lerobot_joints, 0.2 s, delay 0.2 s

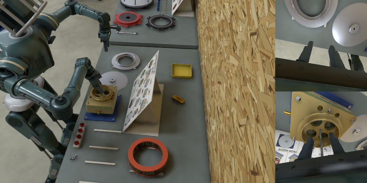R joints 84 28 -89 119 -111 81 57, 402 -22 969, 26 18 -95, -57 82 0, 43. L joints 65 79 -63 118 87 -95 38, 372 361 982, 0 0 -100, 0 -100 0, 43. Torso joints 418. Base. Camera 743 -1135 2019, -8 72 -68, 99 10 -1
{"right_j1.pos": 84.2, "right_j2.pos": 28.4, "right_j3.pos": -89.1, "right_j4.pos": 119.0, "right_j5.pos": -110.6, "right_j6.pos": 80.7, "right_j7.pos": 56.8, "right_grip.pos": 39, "left_j1.pos": 65.0, "left_j2.pos": 78.6, "left_j3.pos": -62.8, "left_j4.pos": 117.9, "left_j5.pos": 87.0, "left_j6.pos": -94.7, "left_j7.pos": 37.9, "left_grip.pos": 39, "t1.pos": 417.7, "forward.pos": 0.0, "left.pos": 0.0, "turn_left.pos": 0.0}

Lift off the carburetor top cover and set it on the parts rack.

{"right_j1.pos": 84.5, "right_j2.pos": 24.0, "right_j3.pos": -88.3, "right_j4.pos": 115.8, "right_j5.pos": -106.9, "right_j6.pos": 87.9, "right_j7.pos": 71.0, "right_grip.pos": 36, "left_j1.pos": 65.0, "left_j2.pos": 78.6, "left_j3.pos": -62.8, "left_j4.pos": 117.9, "left_j5.pos": 87.0, "left_j6.pos": -94.7, "left_j7.pos": 37.9, "left_grip.pos": 39, "t1.pos": 417.8, "forward.pos": 0.0, "left.pos": 0.0, "turn_left.pos": 0.0}
